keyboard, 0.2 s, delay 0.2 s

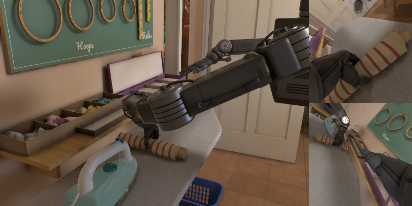R 201 283 1237, -24 97 -8, -91 -25 -33, 25, tips 47 87 62, 23 121 81, 4 129 86, -15 121 82, -34 103 71. L -18 461 924, -5 99 -9, -52 -10 -85, 39, tips 15 -14 105, 18 -65 105, 3 -65 105, -11 -63 102, -23 -61 92. Base. Camera 1366, 0 30 95, 100 0 0

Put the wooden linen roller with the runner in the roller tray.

R> x1 L> d5 r7 s3 x15
